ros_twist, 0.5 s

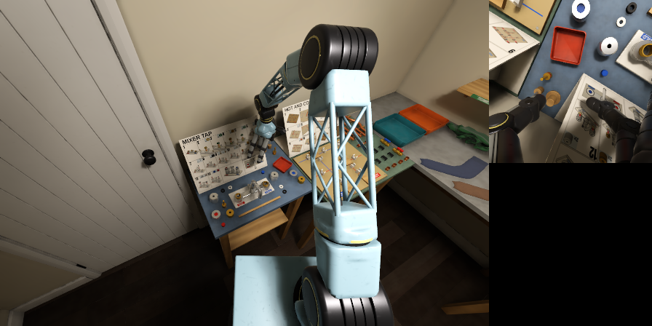R 780 93 142, 6 -10 -99, -82 56 -10, 67, tips 0 -53 176, 30 125 157, 0 37 178, -30 124 157. Base. Camera 17 204 907, 64 1 -77, 1 -100 0

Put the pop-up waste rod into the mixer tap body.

twist: {linear: {x: 0.130, y: -0.044, z: 0.001}, angular: {x: 0.00, y: -0.17, z: 0.84}}
gripper: {position: 0.035}
thumb: {thumb_x: 0.000, thumb_y: 0.033, thumb_z: -0.001}
index: {index_x: 0.000, index_y: 0.000, index_z: 0.000}
middle: {middle_x: 0.000, middle_y: -0.016, middle_z: 0.000}
ring: {ring_x: 0.000, ring_y: 0.000, ring_z: 0.000}
cmd_vel: {linear: {x: 0.000, y: 0.000}, angular: {z: 0.000}}
